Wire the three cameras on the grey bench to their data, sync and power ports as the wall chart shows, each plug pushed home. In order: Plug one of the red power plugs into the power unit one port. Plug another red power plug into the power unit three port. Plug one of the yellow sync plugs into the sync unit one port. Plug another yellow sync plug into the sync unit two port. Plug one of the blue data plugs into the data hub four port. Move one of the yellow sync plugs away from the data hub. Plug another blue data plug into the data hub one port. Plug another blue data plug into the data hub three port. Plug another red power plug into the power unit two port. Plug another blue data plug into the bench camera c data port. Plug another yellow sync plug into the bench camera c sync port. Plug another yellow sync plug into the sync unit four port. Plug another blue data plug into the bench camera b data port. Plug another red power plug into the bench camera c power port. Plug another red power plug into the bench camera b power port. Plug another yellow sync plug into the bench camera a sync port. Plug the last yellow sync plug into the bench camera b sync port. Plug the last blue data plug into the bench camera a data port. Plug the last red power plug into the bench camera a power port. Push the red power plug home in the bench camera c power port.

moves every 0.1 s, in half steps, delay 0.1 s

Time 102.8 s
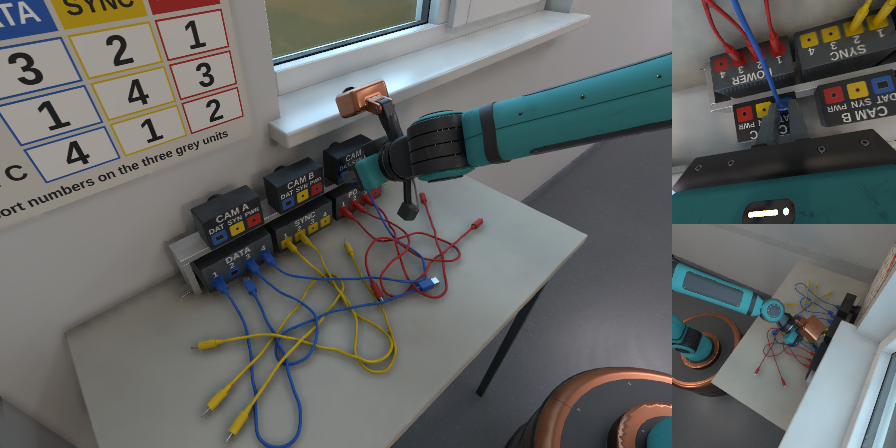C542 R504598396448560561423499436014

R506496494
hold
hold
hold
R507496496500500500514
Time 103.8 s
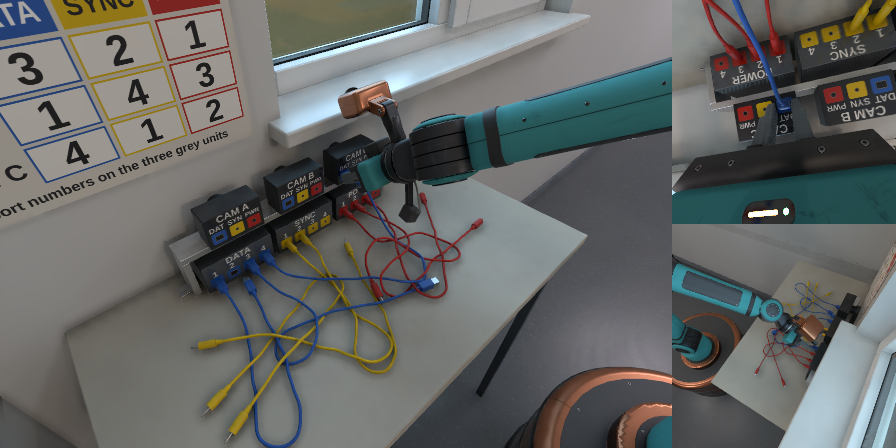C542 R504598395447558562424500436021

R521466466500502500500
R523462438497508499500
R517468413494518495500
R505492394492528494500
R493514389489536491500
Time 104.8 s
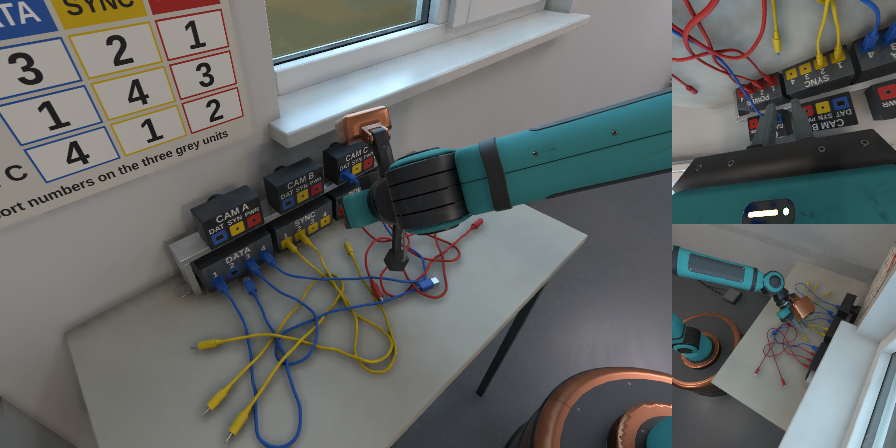C542 R505602370471566569407499462021

R497588499
R501560502
R503532501498504501500
hold
R502502499500502500500
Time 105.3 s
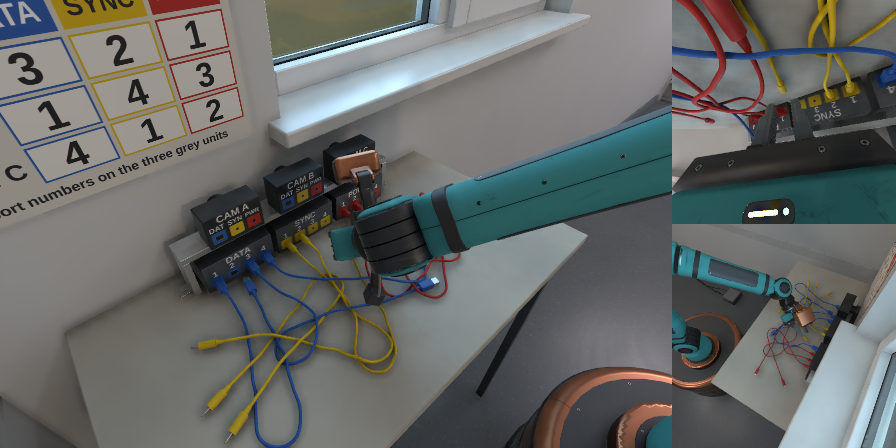C542 R504616370479569569404500471021

hold
hold
R497508509
R493520519500498500500
R492530521
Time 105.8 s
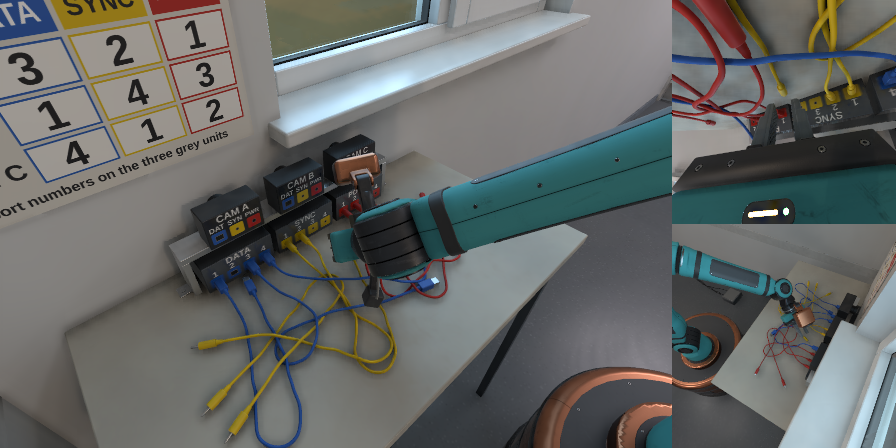C542 R504617370480569569404500472021

R495532516
R499528509500498500500
R501520504
hold
hold
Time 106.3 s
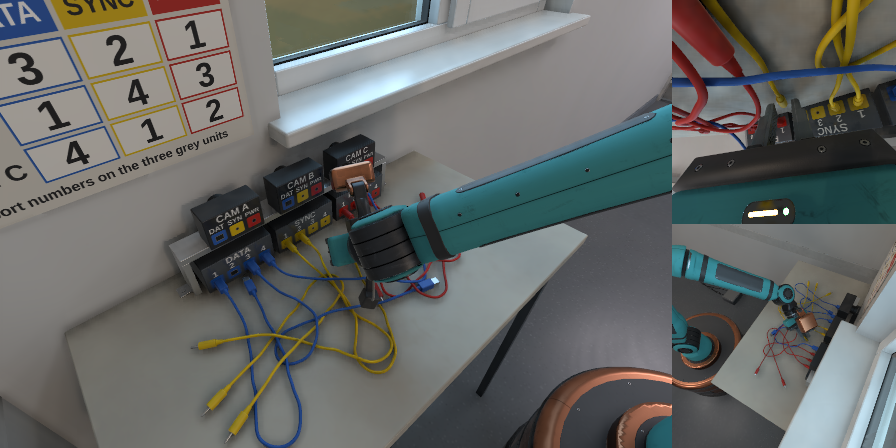C542 R503623373479569569404500471021

R502500499
hold
hold
R502498499500500500479
hold
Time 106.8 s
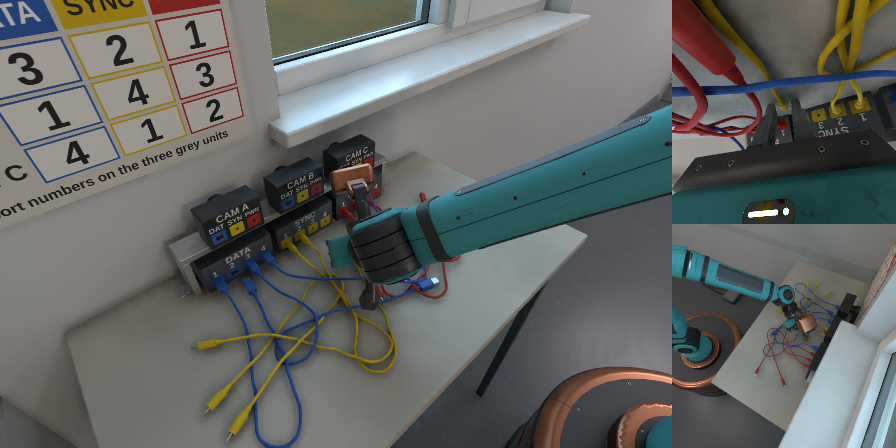C542 R503624373479569569404500471018

hold
hold
R502486499500496500500
R504468499500486500500
R504446501503476501500
R504428499505464503500
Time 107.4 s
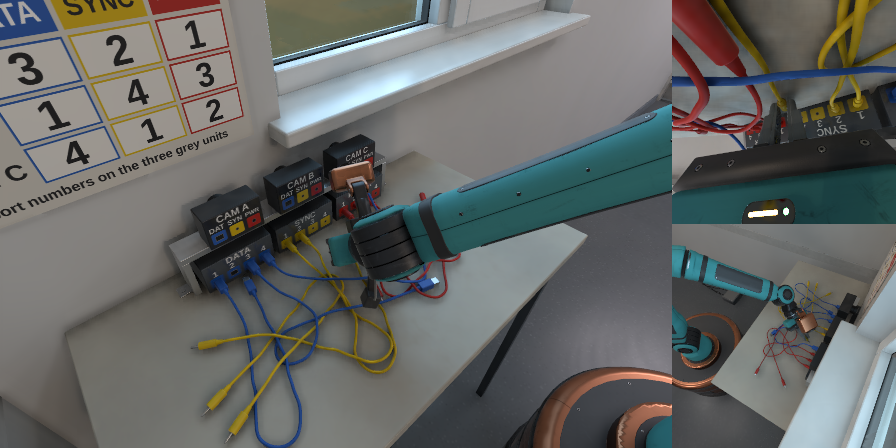C542 R503621373476569568406501466010

R504420501510456505500
R503416501513452508500
R504416505516452512500
R504416507517454516500
R508418512521456519500
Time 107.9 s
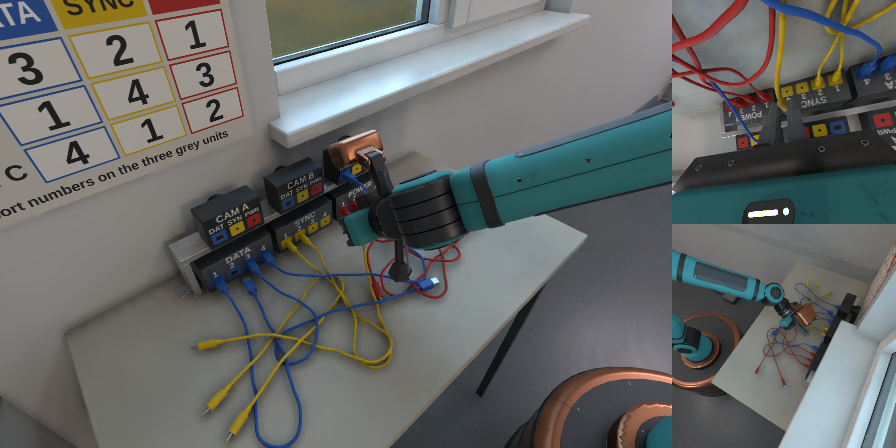C542 R503606374453562563420500440010

R512422517523458520500
R515432521521462521500
R517446522519466519500
R517458520514472517500
R517468522510478513500
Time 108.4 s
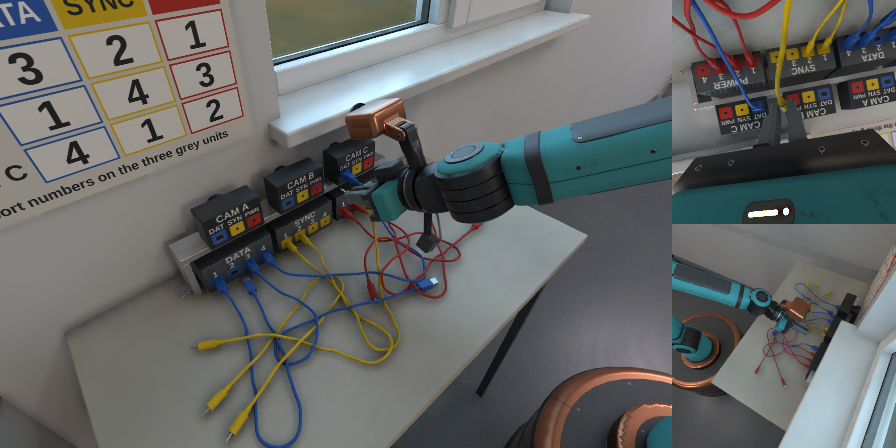C542 R505594378432547556437500423010

R519476519507482510500
R517482522505484509500
R517484520504486505500
R515488521501488504500
R515488521501490502500
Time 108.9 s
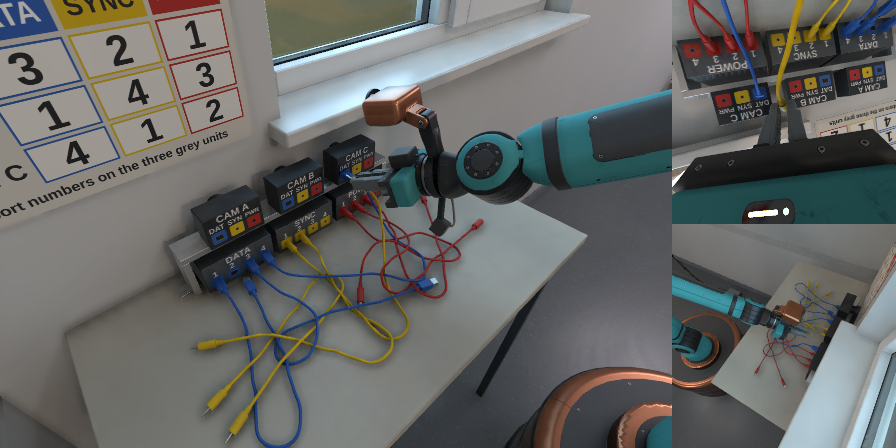C542 R508591382424541550445500416010

R517490522499494498500
R518490526498498494500
R518490524495500491500
R514492519493502490500
R514492517493504490500
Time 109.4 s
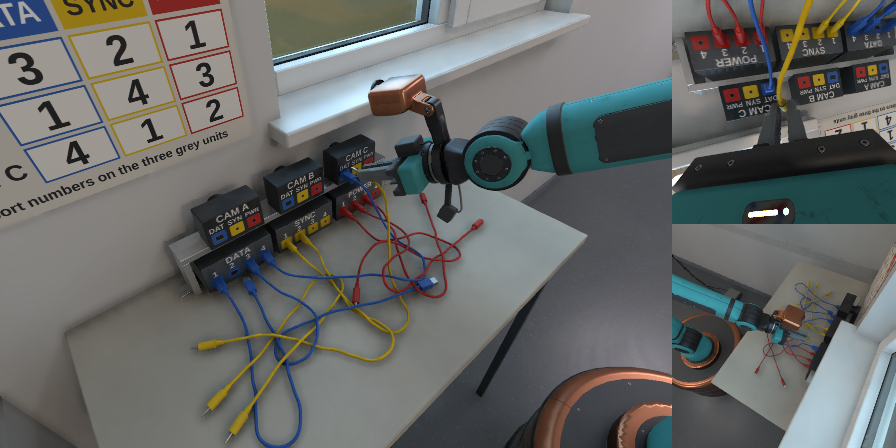C542 R510589386424545547447500415010

R514492519493508490500
R512492519492510488500
R512492519490514482500
R513492521486524475500
R515492522482532474500
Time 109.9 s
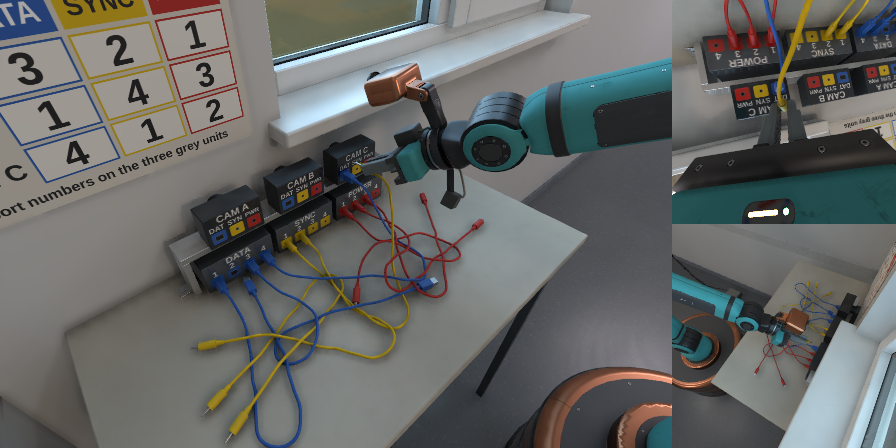C542 R512589390432555548442500418010

R518490524480538475500
R517490522483538480500
R514492519486534483500
R510494513490526488500
hold
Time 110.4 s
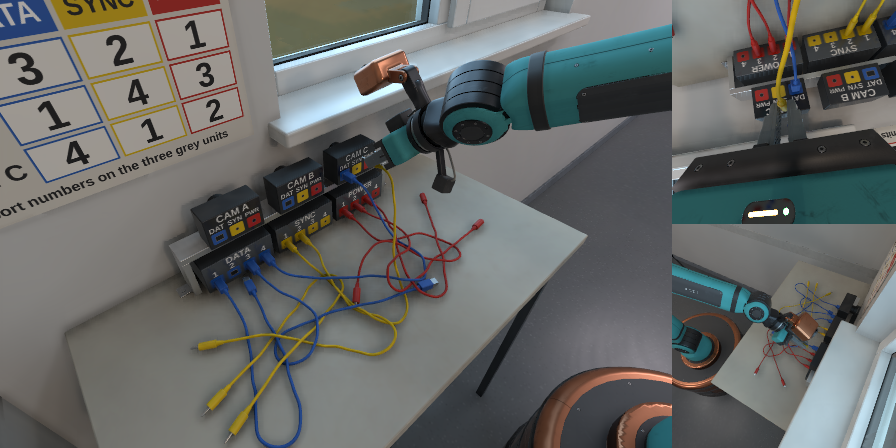C542 R514588394452569554425500434010

hold
hold
hold
hold
hold
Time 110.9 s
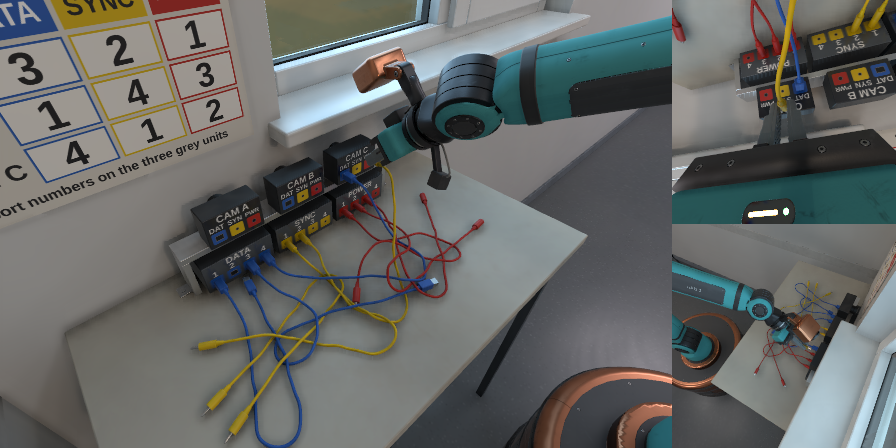C542 R515588394454570555423500436010

hold
hold
hold
R503514501
R501532504
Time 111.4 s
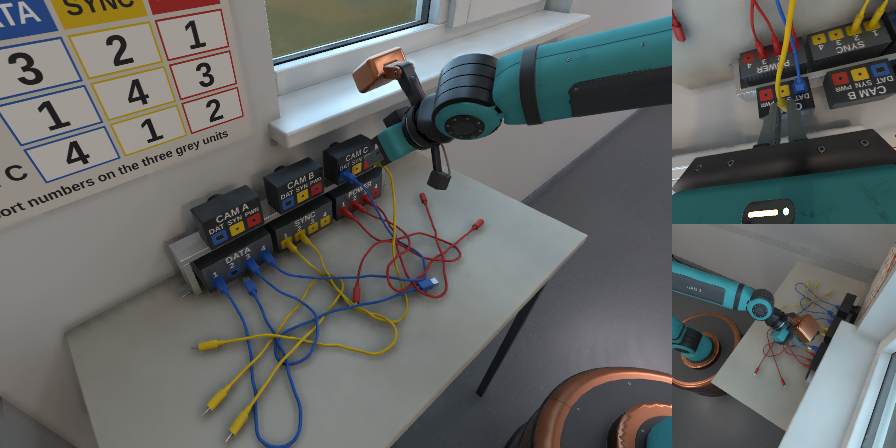C542 R515588394454570555423500436010

R497548511
R493554517
R489544518
R488530516
hold
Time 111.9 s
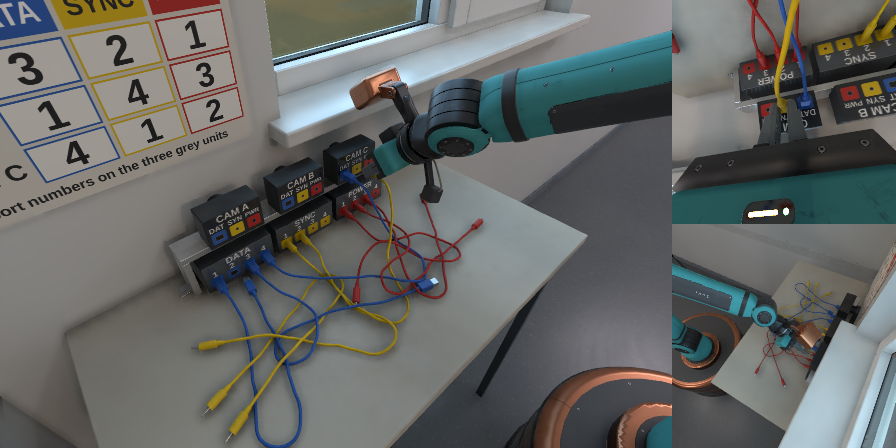C542 R513597397454570555423500436010

R497504505
hold
hold
hold
hold
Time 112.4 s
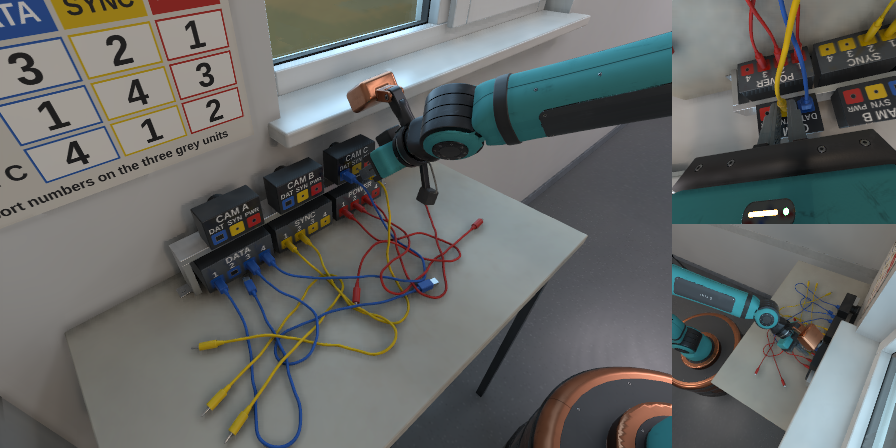C542 R512598398454570555423500436010

R501498502
R497500505
R495500510
R490498516
R484494522
R481490525
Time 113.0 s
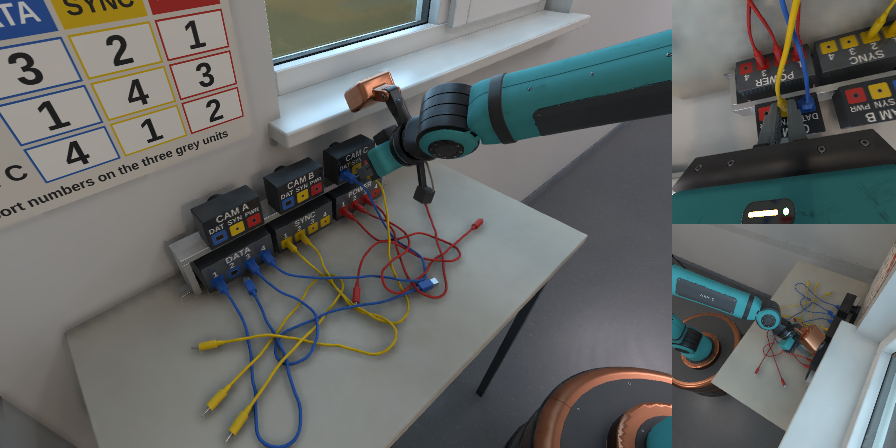C542 R511598400455570555423500436011

R484490522
hold
R498496507
R502498499
R504500499
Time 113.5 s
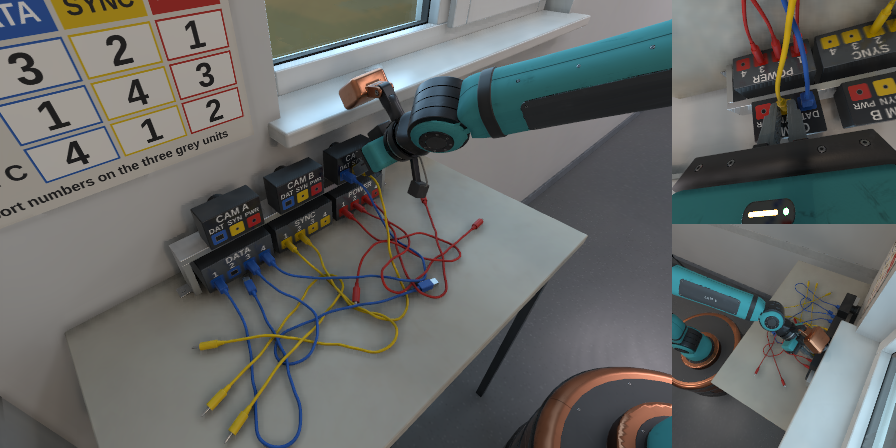C542 R510598402455571554423500436011

hold
hold
R504498499
hold
hold
R504498499500500500514
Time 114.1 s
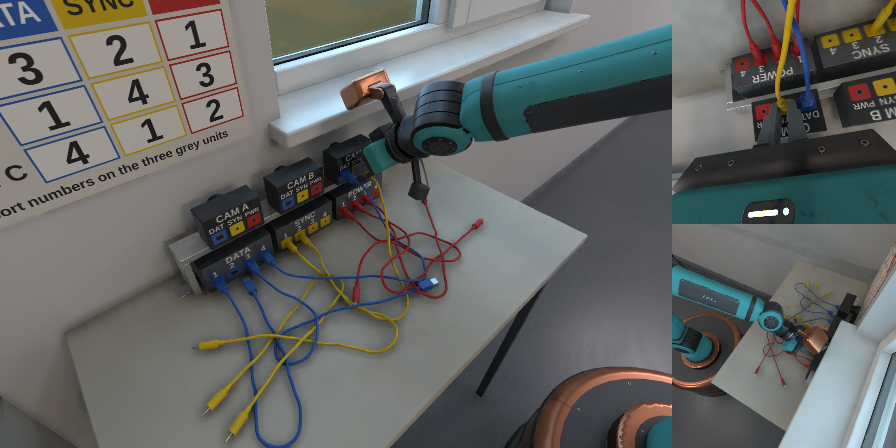C542 R510598402454570555423500436011

R504498499500500500507
hold
hold
R506488492
R514470477
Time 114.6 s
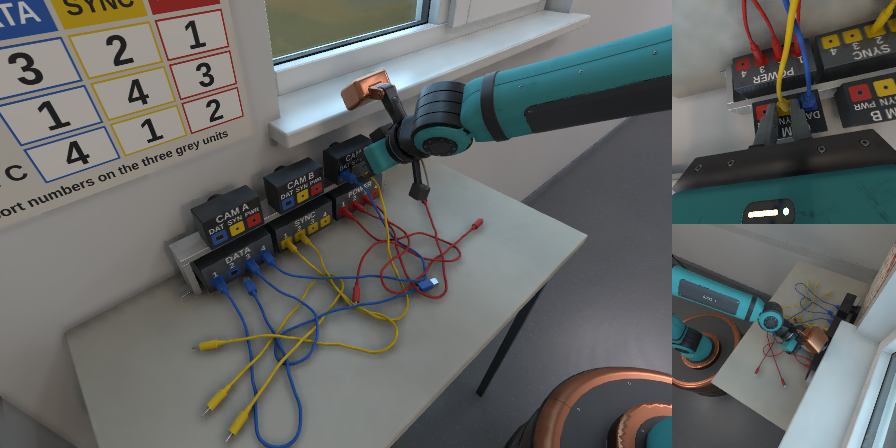C542 R510598401454570555423500436018

R516456457500496500500
R511450436501486502500
R497460415503474501500
R476482396503460501500
R462500384503450503500
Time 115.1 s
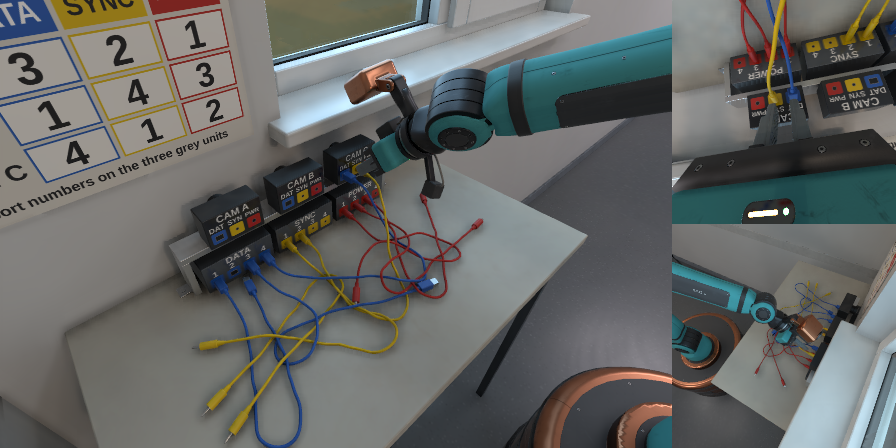C542 R510591390448569551430501428018

R452512381501444504500
R449516382501442504500
R452516392501442504500
R455516401501442504500
R457516411500444506500
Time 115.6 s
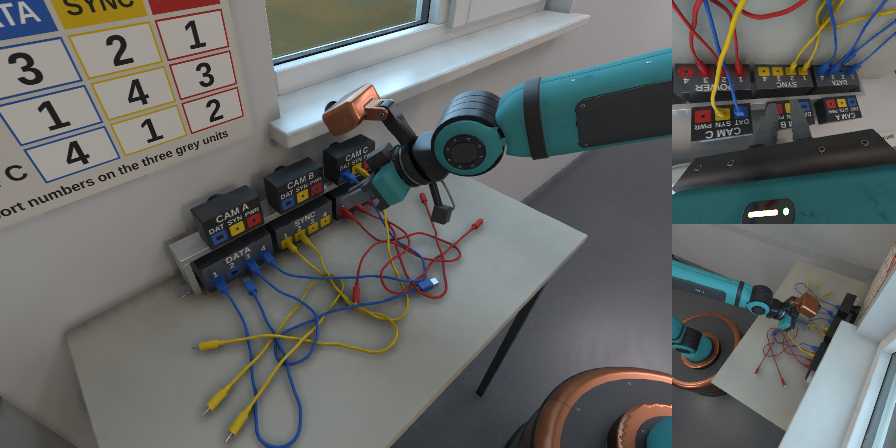C542 R501595369433568530460501408018

R458516413500442506500
R457516411500440506500
R455516401500436506500
R450516394498430507500
R446516387498426507500
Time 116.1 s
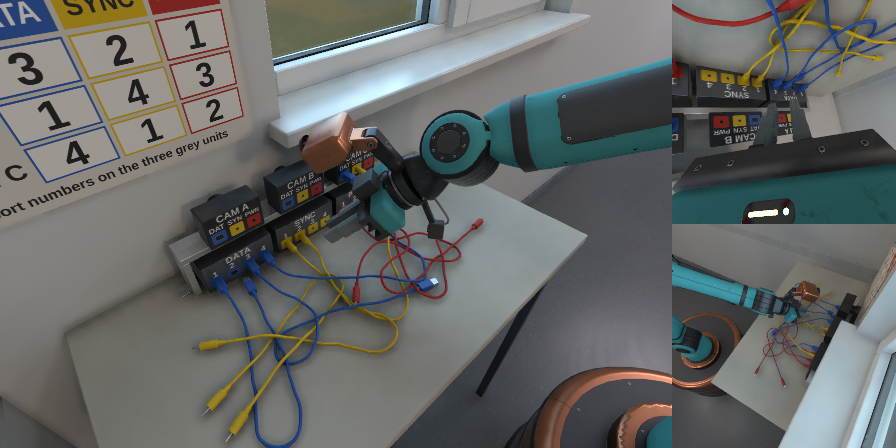C542 R493598351425566502498501400018

R445516385496422508500
R445516383496422508500
R444518381494420508500
R443522377494420508500
R442522374494422506500
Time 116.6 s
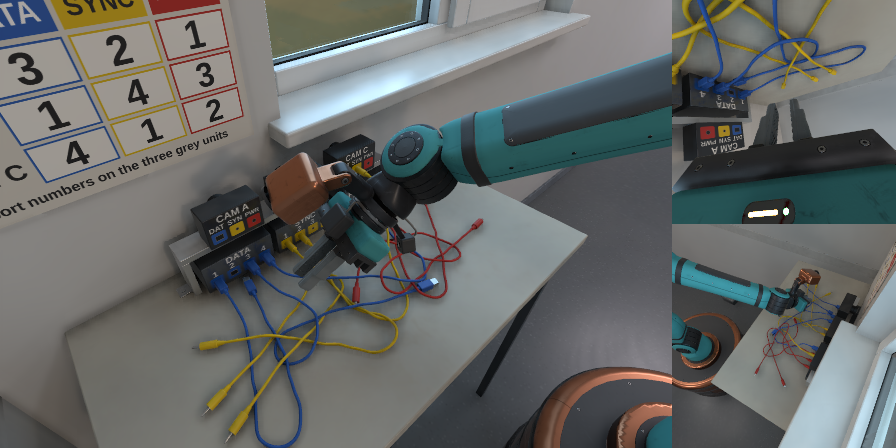C542 R482602330431563464547500411018

R441526372495424506500
R440526368495428504500
R441536370495434504500
R444546375494442502500
R454556399494456502500
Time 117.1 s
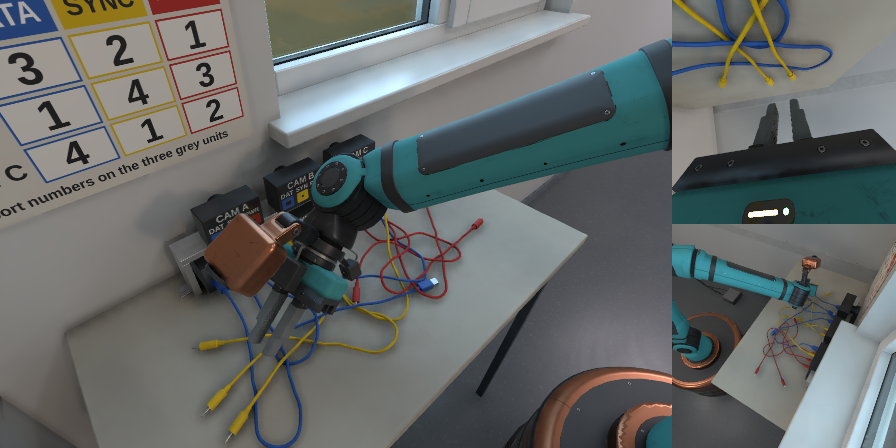C542 R470608306453560436580500441018

R467558427496472501500
R482542455
R491524478498494501500
hold
hold
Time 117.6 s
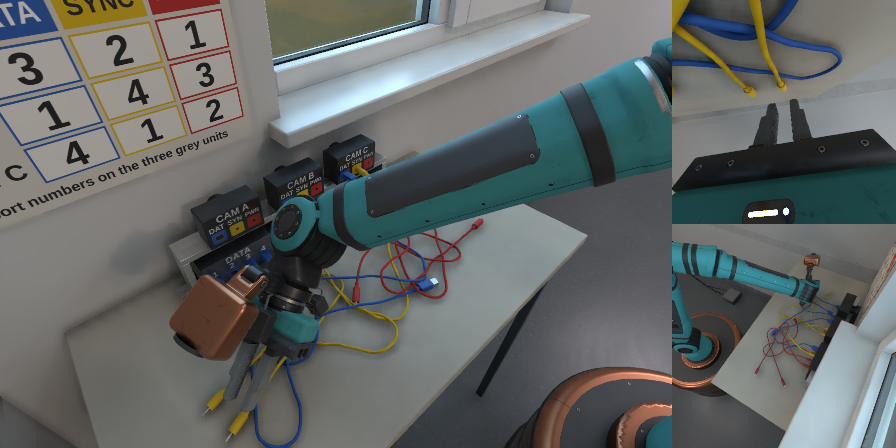C542 R466616296461559430587500451018

hold
hold
R499510490504500499500
R497522482506502498500
R498532480508502498500
R499534484508504498500
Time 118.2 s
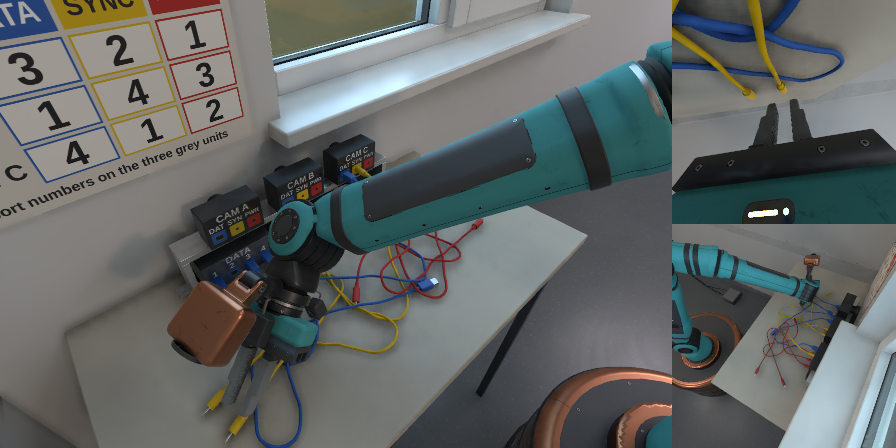C542 R465619295461560431587500451018

R501528491
R503522495
hold
hold
hold
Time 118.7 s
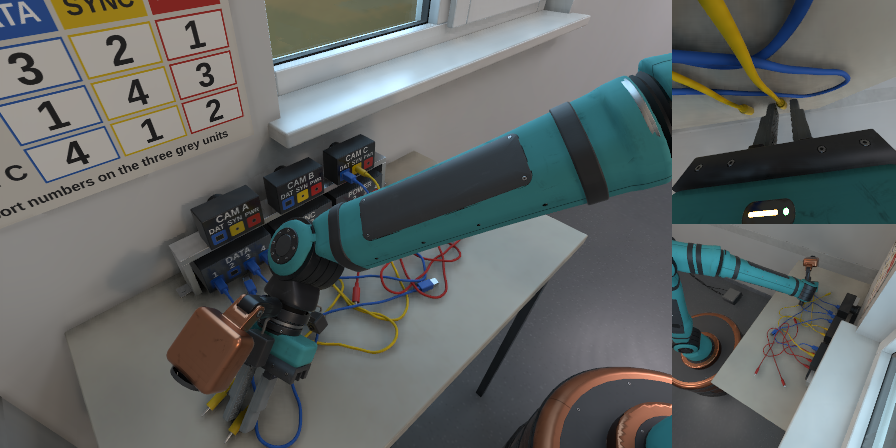C542 R465624293461563433586500450018

hold
R502498499500500500482
hold
hold
hold
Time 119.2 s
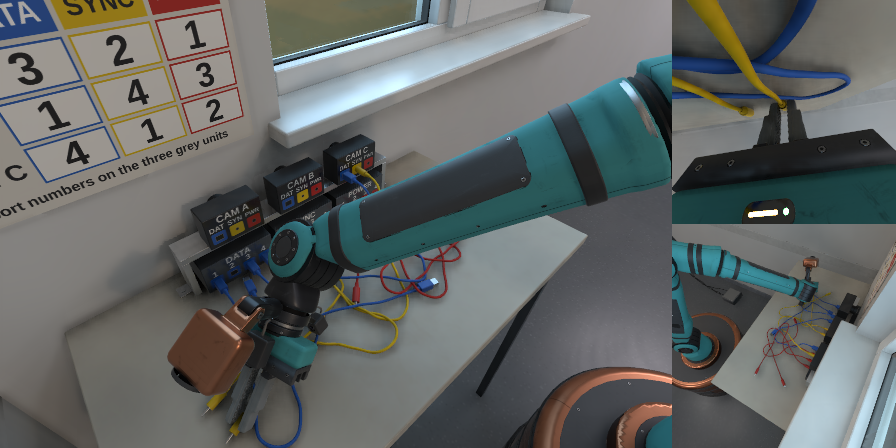C542 R465624293461563433586500450011

R503494501
R506476513500502500500
R513454529500506500500
R522434556500522500500
R531428578498538501500
R534440590499552503500
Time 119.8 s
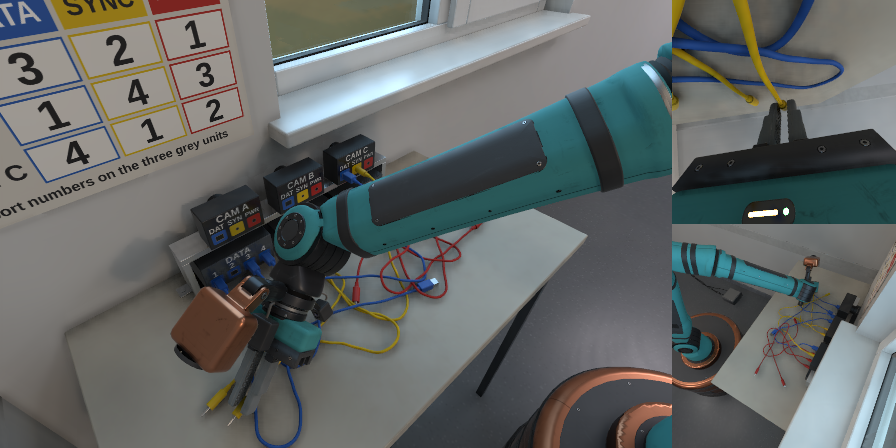C542 R467616300455563436582500443011

R537458593499560503500
R537476591501562502500
R538486587501564502500
R536490583501564502500
R535494579501564502500
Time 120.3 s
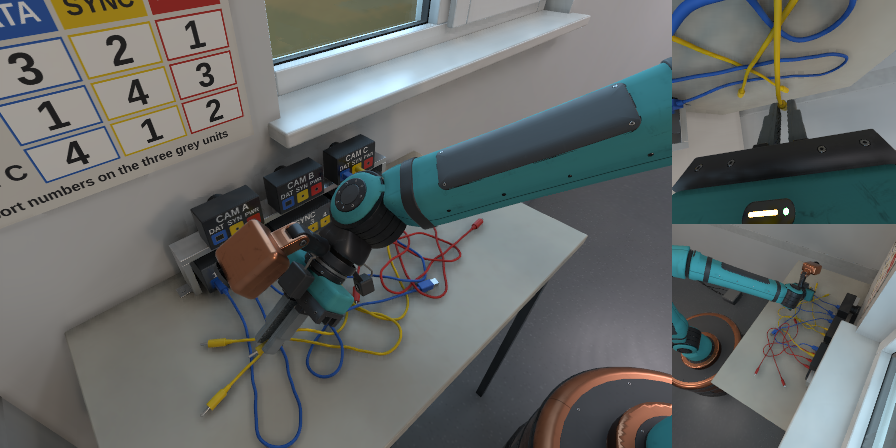C542 R474611317433561457554500416011

R533494578501564502500
R533496578501564502500
R531496578501564504500
R530496577501566504500
R530498577501566504500
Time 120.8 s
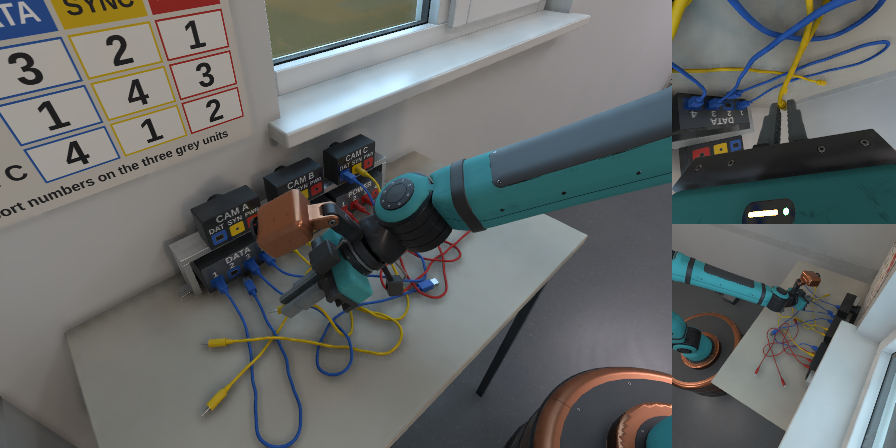C542 R479611332421560487515500401011

R531496574501564504500
R529496566501556504500
R523496554501546504500
R519498540503534501500
R513498529503526501500
